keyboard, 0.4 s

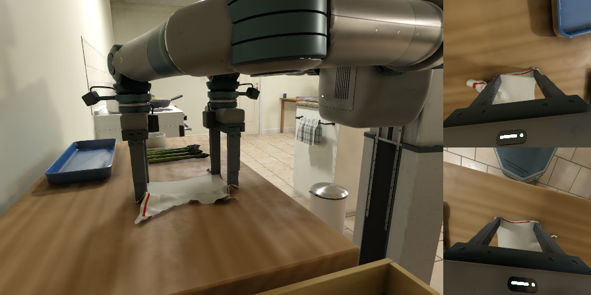R 1 221 600, -1 100 0, 39 0 -92, 94. L -179 222 543, 0 100 0, -24 0 97, 92. Base. Camera 235, 0 24 97, 100 2 0

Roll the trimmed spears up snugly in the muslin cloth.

L> a1
